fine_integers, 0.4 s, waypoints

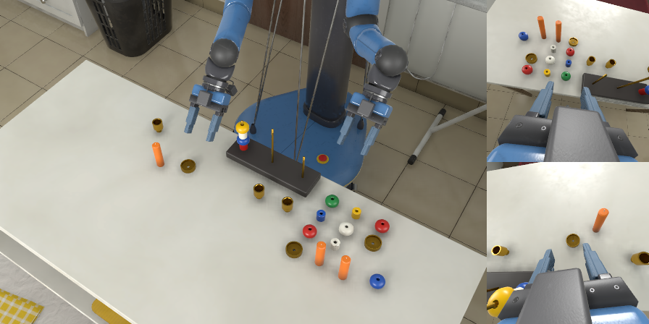R 638 96 92, 69 17 -71, 24 -97 0, 58. L 453 459 149, 70 9 -71, 13 -99 0, 54. Camera 1276 889 1217, -44 -44 -78, -67 74 -4
63823,9601,9217,-27994,-3423,-11631,5753,45344,45944,14878,-28504,-1837,-11851,5432

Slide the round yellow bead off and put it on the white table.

53006,15174,13748,-27002,-5749,-11213,5753,45325,45934,14897,-28492,-1867,-11841,5432
